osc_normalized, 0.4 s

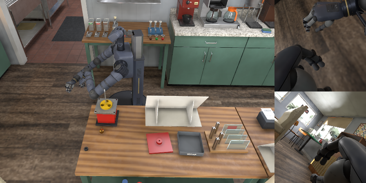R 639 -79 478, 40 69 -60, 23 56 79, 26, tips 15 26 124, 24 68 125, 7 67 125, -10 40 66, -21 40 59. L 441 -38 569, -26 -6 -96, -96 11 26, 43, tips 15 -17 124, 23 -75 126, 6 -76 125, -10 -41 66, -21 -39 60. Base. Camera 198 1784 2000, -13 -75 -65, -99 16 1

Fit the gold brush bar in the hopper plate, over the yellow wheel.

[0.001, 0.000, -0.229, 0.000, 0.000, 0.000, 0.44, 0.000, 0.000, 0.000, 0.000, 0.000, 0.000, 0.000, 0.000, 0.000, 0.000, 0.000, 0.000, 0.000, 0.000, 0.000, -0.001, -0.002, -0.233, 0.000, 0.000, 0.000, 0.11, 0.000, 0.000, 0.000, 0.000, 0.000, 0.000, 0.000, 0.000, 0.000, 0.000, 0.000, 0.000, 0.000, 0.000, 0.000, 0.000, 0.000, 0.000]
